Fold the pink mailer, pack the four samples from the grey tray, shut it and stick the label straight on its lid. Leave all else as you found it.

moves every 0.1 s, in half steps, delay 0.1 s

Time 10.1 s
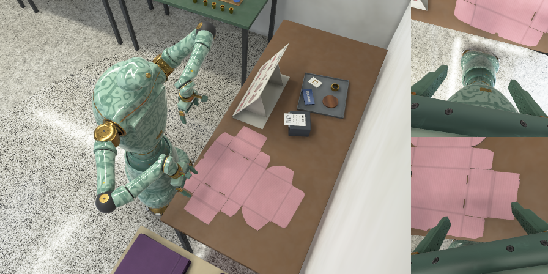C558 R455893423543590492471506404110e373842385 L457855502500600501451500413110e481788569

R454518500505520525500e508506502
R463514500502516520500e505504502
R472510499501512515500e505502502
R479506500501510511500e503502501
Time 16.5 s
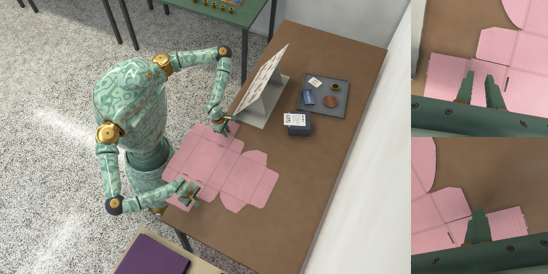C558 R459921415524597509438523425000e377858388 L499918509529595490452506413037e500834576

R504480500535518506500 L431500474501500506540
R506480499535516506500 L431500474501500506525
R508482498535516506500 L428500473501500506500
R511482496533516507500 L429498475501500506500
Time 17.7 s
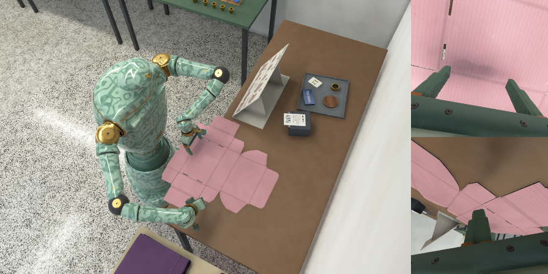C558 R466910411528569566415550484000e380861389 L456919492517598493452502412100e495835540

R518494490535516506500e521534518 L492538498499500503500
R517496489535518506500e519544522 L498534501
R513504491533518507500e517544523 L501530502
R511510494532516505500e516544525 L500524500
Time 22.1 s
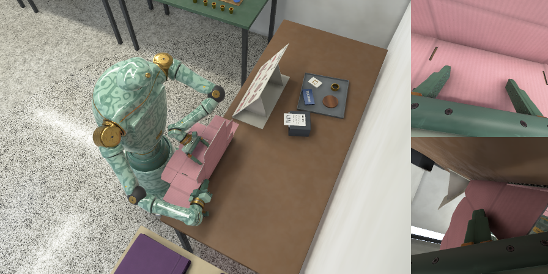C558 R471910438528522594428569505000e389893413 L471925481570561462452500412100e489864536

R484498513486486474500
R484502513484486475500
R487504514482486476500
R489508513480486477500
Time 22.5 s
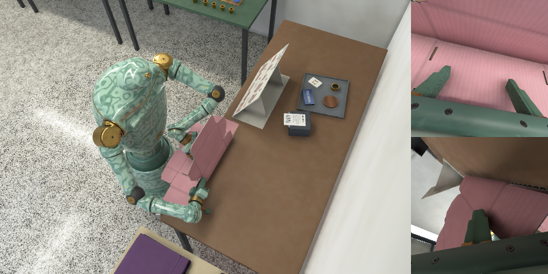C558 R468910440524527593441580491000e388894413 L471925481570561462452500412100e489864536

R489510513481486478500
R493510508489492488500
hold
hold
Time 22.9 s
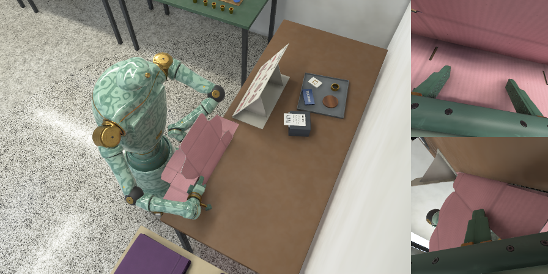C558 R466911441520535591455586477000e386895413 L471925481570561462452500412100e489864536

R498508508495494496500
R493510513489490488500e499510510
R492512514487490484500
R494512515488490486500
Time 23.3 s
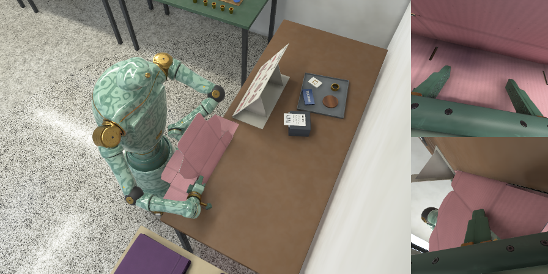C558 R465911442519538591460587472000e386895413 L471925481570561462452500412100e489864536

R493512513483486486500
R492514514477482487500
R492516511474480489500
R492518511475480491500
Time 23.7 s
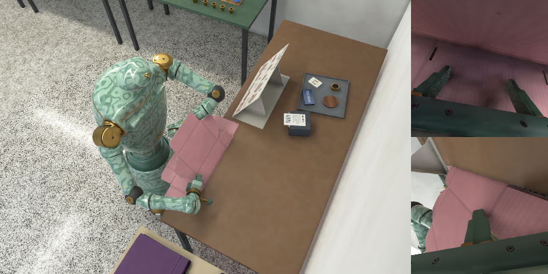C558 R463913445515547587473586457000e386896414 L471925481570561462452500412100e489864536

R492520511476480490500
R492522511475480491500
R491524512473480492500
R492528514472480495500
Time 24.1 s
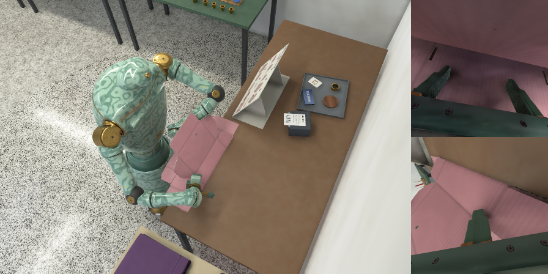C558 R461915446507562578488579439000e388894413 L471925481570561462452500412100e489864536

R490532515470482496500e508506510
R488538516470484499500e505510513
R487544518470484500500
R487550518473486501500
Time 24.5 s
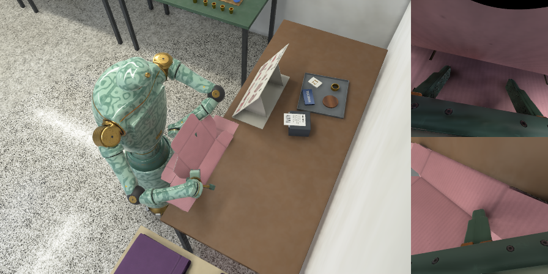C558 R460917447501576565500565424000e390893413 L471925481570561462452500412100e489864536

R489546517482492501500
hold
hold
hold
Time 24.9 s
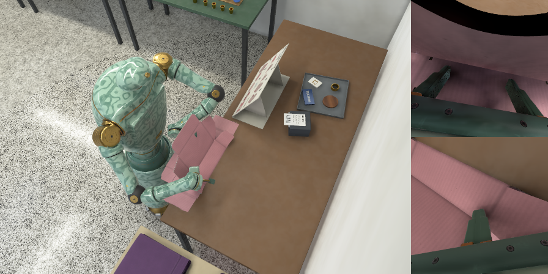C558 R459918448499584554506554416000e391892413 L471925481570561462452500412100e489864536

hold
hold
R500526512501500502500
hold
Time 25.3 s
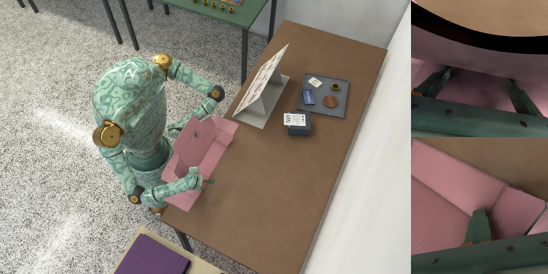C558 R458920449498584554506554416000e390893413 L471925481570561462452500412100e489864536

hold
hold
hold
hold
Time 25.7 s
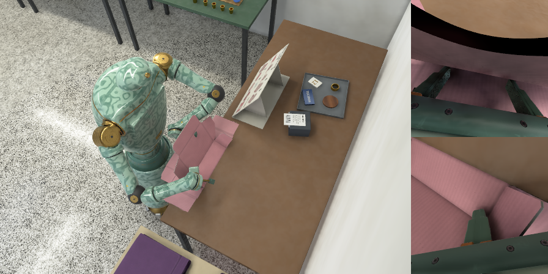C558 R458920449497584553506554416000e390893413 L471925481570561462452500412100e489864537

hold
hold
hold
hold
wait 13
